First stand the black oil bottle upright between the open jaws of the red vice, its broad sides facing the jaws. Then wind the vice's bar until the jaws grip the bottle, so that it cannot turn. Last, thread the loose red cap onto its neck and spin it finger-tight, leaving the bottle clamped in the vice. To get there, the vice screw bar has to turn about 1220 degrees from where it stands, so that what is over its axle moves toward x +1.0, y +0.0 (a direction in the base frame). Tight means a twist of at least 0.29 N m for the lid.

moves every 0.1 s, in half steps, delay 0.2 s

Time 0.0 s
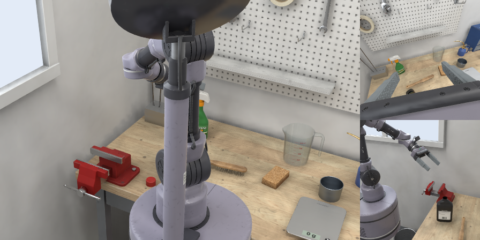C531 R508687632560549563576490436110e507613528

hold
R496516500496498502500
R488538499494496505500
R481566498490492511500
R471590496484488517500
R467604496480486518500
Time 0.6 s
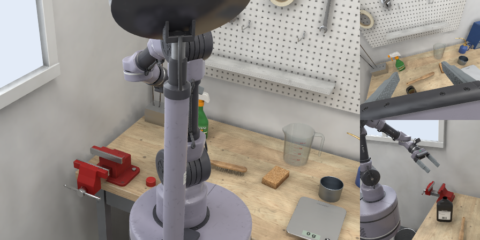C531 R505698632554556563579491440110e506613531

R467608500478484519500
R470606501478484519500
R471604496481482520500
R477602493481482520500
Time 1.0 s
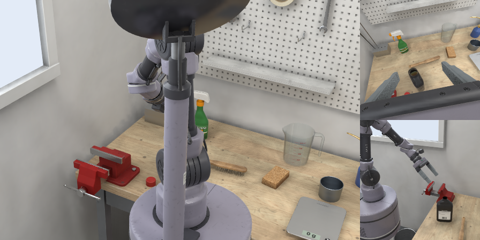C531 R499718632541570558585492449110e501614542

R487602495481480520500
R493586503487484515500
R500562509493492508500
R500536509
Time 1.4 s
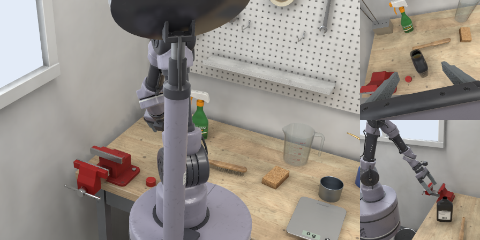C531 R496739632525581553592498460110e498618556

hold
hold
hold
R502502504500500500490
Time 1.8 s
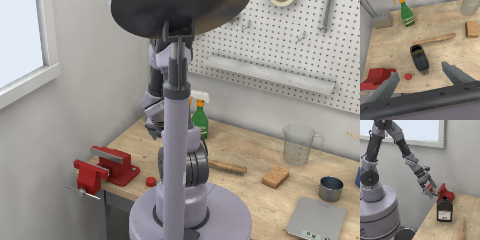C531 R496744633523582553592498461110e497620561

R503518512
R508538521
R513560540
R518576556
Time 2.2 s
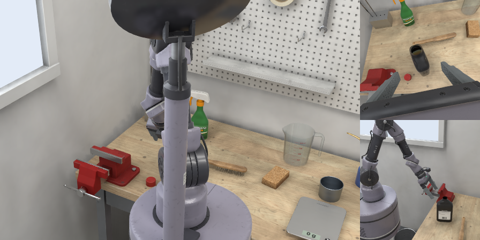C531 R498750636524582552592498461100e496622566

R522582560
R523582558
R519576553
R513570545
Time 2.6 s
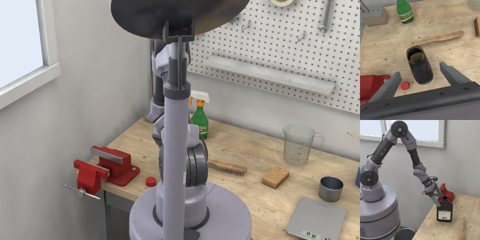C531 R502768649524582552592498461100e496636586

R508554536
R505536524
R502518513
hold
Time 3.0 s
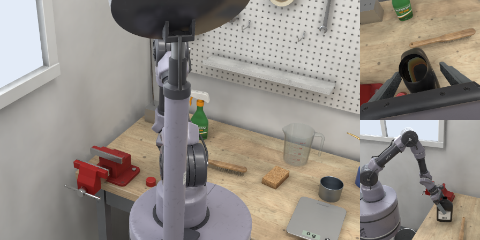C531 R504778656524582552592498461100e497648597

hold
hold
R500500500500502500460
R500500500500502500460
R500500500500500500460
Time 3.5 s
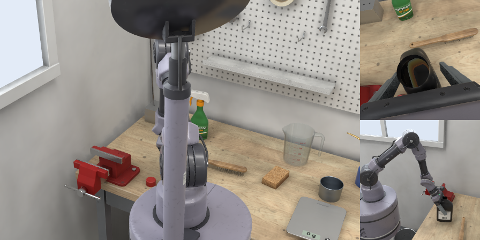C531 R504779656524582553592498461100e496649598

hold
R500500500500500500460
R500502500500500500490
R501500502500500500460
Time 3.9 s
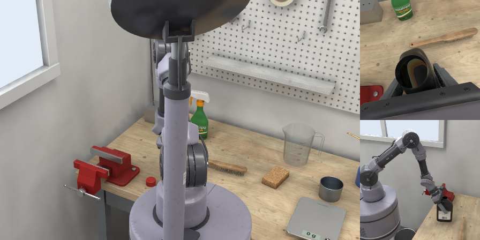C531 R504779656524582552592498461060e496649597

R500500500500500500460
R500500500500500500460
R500500500500500500490
R499486498500500500490
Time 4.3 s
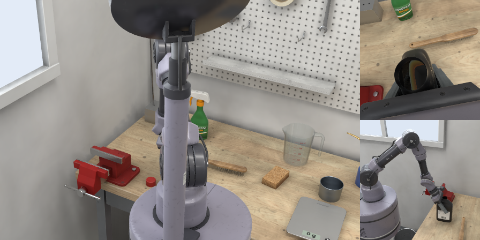C531 R504779656524582553592499461057e497649598

R501462497500500500490
R490436494500496500500
R470418492499486498500
R446412495499476498500
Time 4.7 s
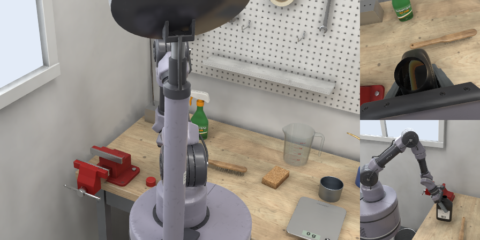C531 R504774656523582552592498461058e497643593

R430420498499468498500
R425432501500462500500
R426440498498462501500
R426446493498462501500
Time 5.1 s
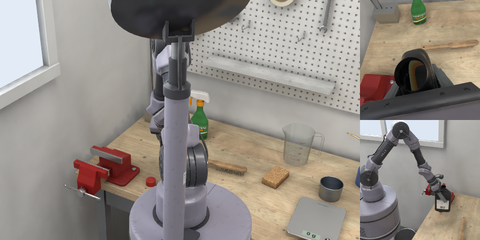C531 R489755654512583555599497484058e495631580

R420450496500462500500
R420456496500462500500
R420462496501462502500
R424468494501462502500
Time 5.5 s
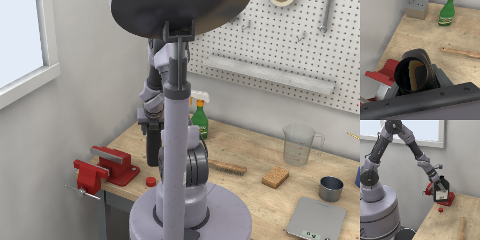C531 R475746652498583555600497508058e494626572

R428470493500462500500
R429474492501460502500
R430482494501460502500
R430488494501462502500
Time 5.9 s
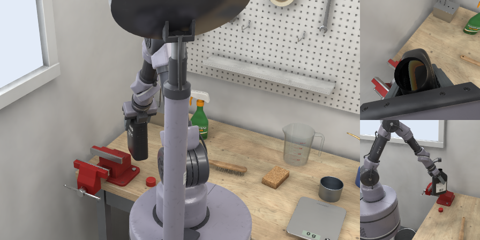C531 R459741650483584552593497536058e492625569

R431494491501462502500
R432498488503462501500
R433504486504462503500
R433508486502462504500
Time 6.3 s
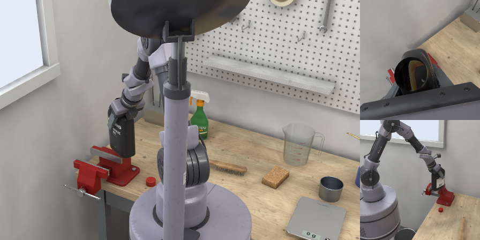C531 R444739648468583545580498561058e489626571

R436510486501462502500
R445512487501466502500
R455510489501474502500
R472504493501484502500
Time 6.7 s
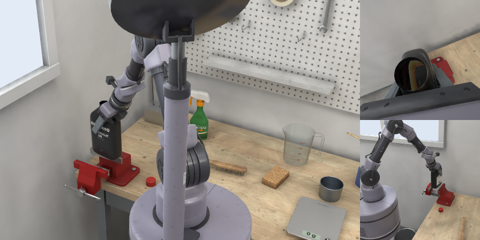C531 R429743644454582534557499582058e485631576

R489500496
hold
hold
hold
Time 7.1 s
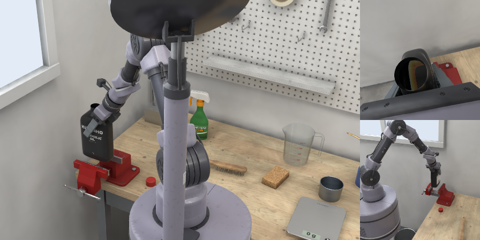C531 R426744643451582531552499586058e484632578

R504518503
R507540505
R509560505
R509570500
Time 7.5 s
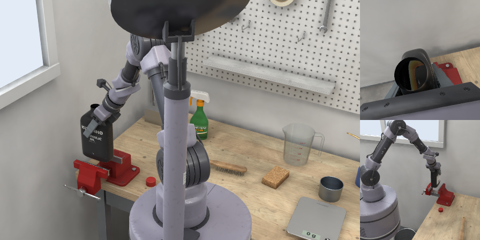C531 R426747643451581531552499586058e483634580

R505560497
R503540496499500498500
R502526495
R500518496
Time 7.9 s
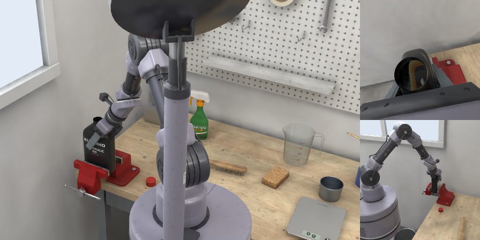C531 R427760644451581531552499586058e480642587

R501510497
hold
hold
hold
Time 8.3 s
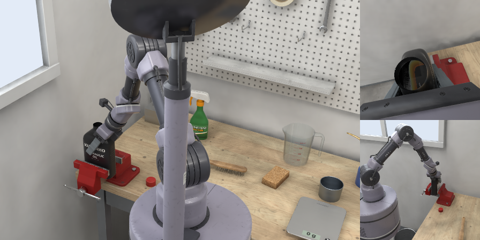C531 R427763644451581531552499586058e480643588

R500506500500500500531
hold
hold
hold
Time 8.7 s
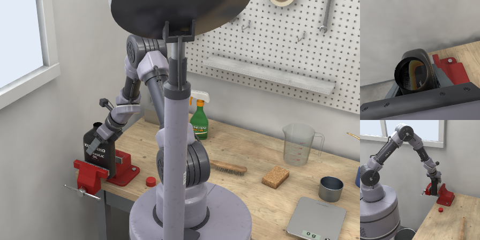C531 R427763644451581531552499586058e480643588

hold
hold
hold
hold
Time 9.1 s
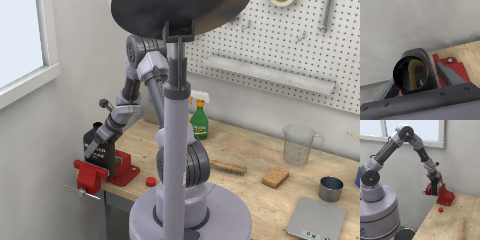C531 R427764644451582531551499586089e480644589

R505488497
R516470492
R528452484
R539438479
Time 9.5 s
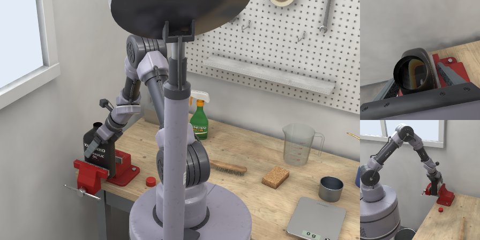C531 R428762643451582531552499586089e481641587

R544428477
R547424477499500498500
R541434474499510494500
R528452462501524488500
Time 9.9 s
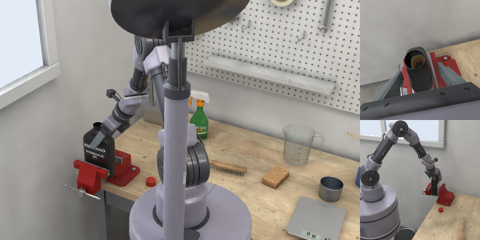C531 R436748639451581531552498586089e489629576

R511472453504540485500
R496490446509554482500
R489510445513554485500
R484524452514544491500
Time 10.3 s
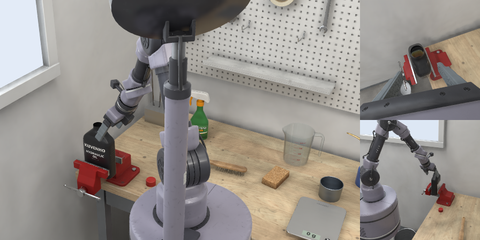C531 R440738631466584543570491571089e489621560

R477530462514538498500
R471534463516536501500
R458544458521538503500
R448554456528538507500
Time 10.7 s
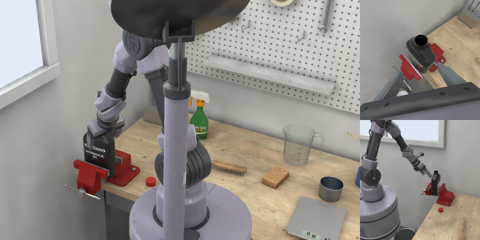C531 R436743622488579559589482543089e476623556

R449558454531536509500
R452558456532532511500
R454560460534530515500
R456558464533526518500
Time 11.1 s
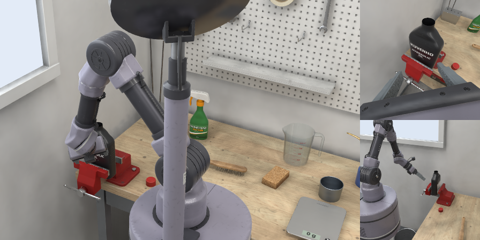C531 R425755612503565576598482512089e449639551

R457552465534522519500
R462542467531518518500
R474530475522512514500
R485518487512506507500
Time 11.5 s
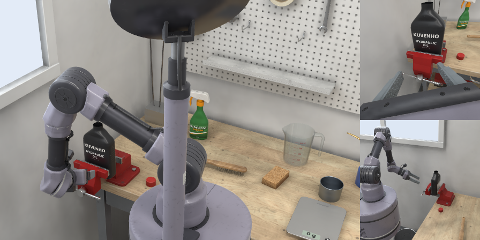C531 R415767604512545588599495489089e430662541

R494510496504502505500
hold
hold
R494502512500500500460
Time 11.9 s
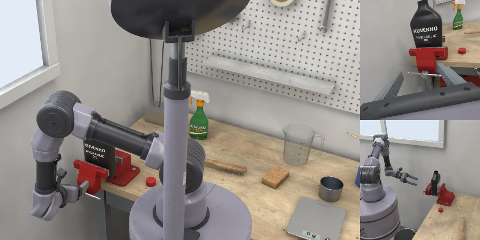C531 R412771601514538591599502484089e427668538

R490506525500500500460
R488512535499500498460
R487514542
R485520547
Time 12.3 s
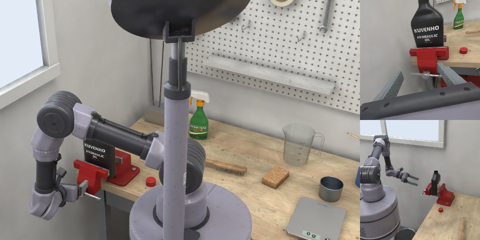C531 R411772605514538591599501484089e427670542

R483524553501498502460
R485530556501498502460
R486532558498498501460
R485534552498498501460
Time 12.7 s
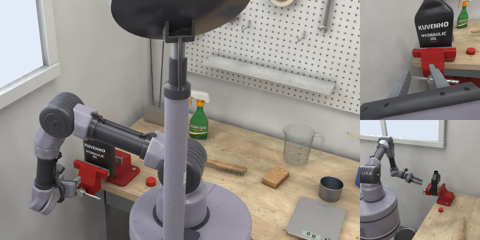C531 R408776616515538591599501483049e426677550

R484536541
R485538529
R487544519
R490554511500498500471
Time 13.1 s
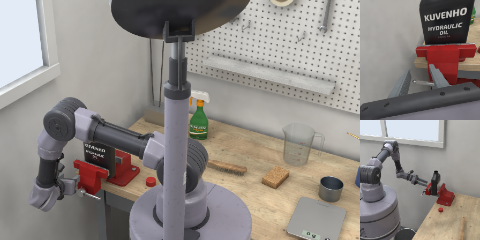C531 R404785627515539591599501484030e426685557

R495566504
R511576495
R526582485
R547572473
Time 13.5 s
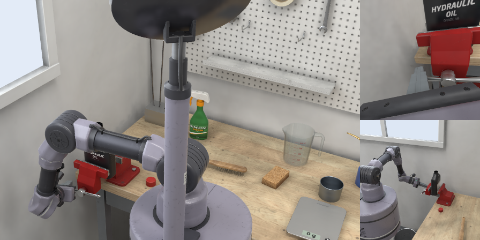C531 R404796628515538591599501483000e426699558

R564552463
R576524459
R581498461
R582470463
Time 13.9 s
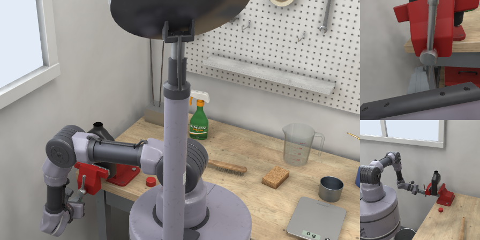C531 R414809622514538591599501485000e425705556

R574444469
R552422484
R526408499
R494410512
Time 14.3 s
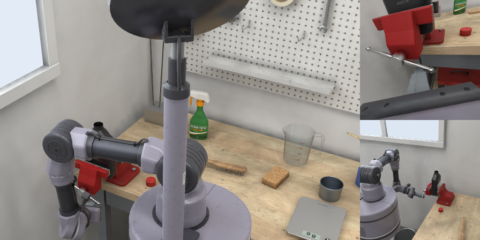C531 R429801615513539591599501486000e425693554

R467418525
R443436534503502501500
R423458539
R413482544
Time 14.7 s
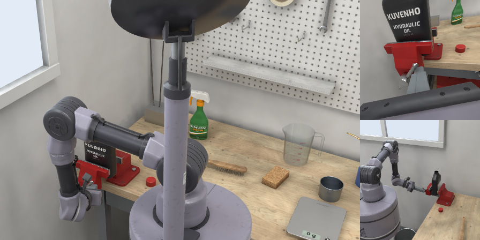C531 R425783618514540591599501485000e428677556

R407504547
R419538539
R440568527
R466586512
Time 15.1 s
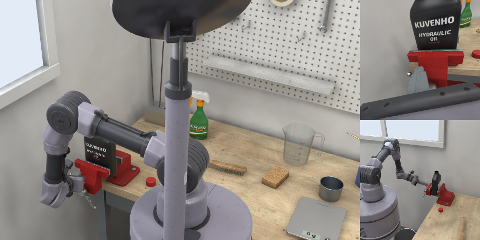C531 R408782628516539591598500483000e427684558

R491592500
R515592484
R538586473
R561562464
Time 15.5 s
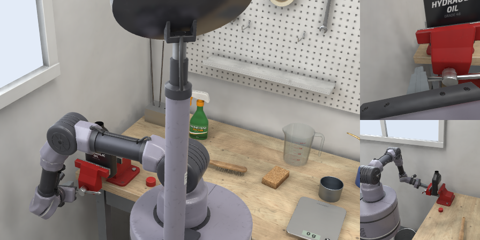C531 R404799630515538591599501483000e426702559

R577534461
R585506459
R587480458
R578452463
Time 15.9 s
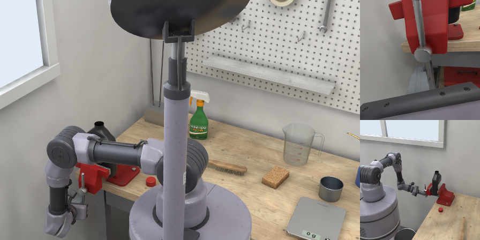C531 R417809623513538591599502485000e426705557

R561428471
R536414483
R507408497
R478414515
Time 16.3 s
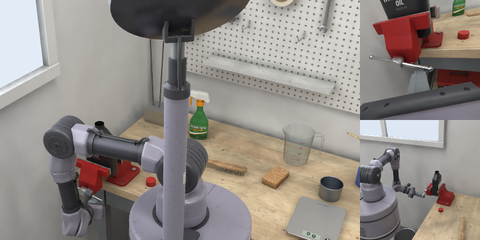C531 R430798615512539591599502486000e425690555

R457426530
R437446539
R421468543
R414494543
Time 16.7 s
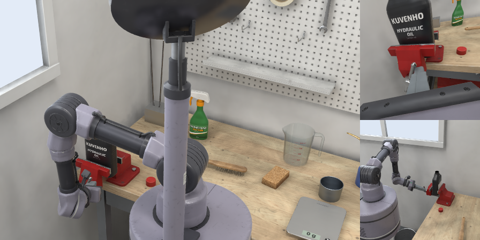C531 R424781619514540591599501485000e429675556

R413520544
R432556535
R456584523
R483598506
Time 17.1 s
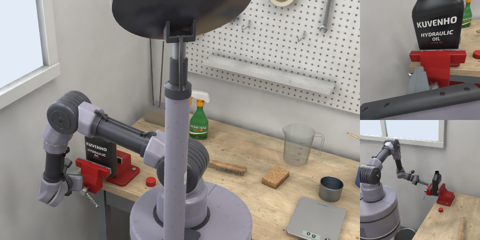C531 R408782629516539591598500483000e428685559

R507600492
R532590478
R553576468
R571550464
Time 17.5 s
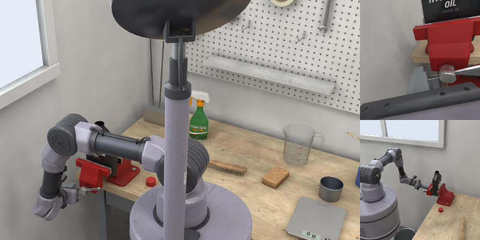C531 R407802630515538591599501483000e426703559

R581524461
R583494460
R585470459
R569440469
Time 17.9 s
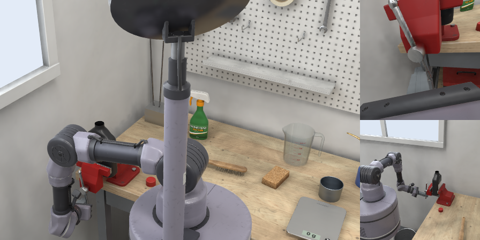C531 R421809622513538591599501485000e426704558

R550418478
R522408494
R493408508
R467416523
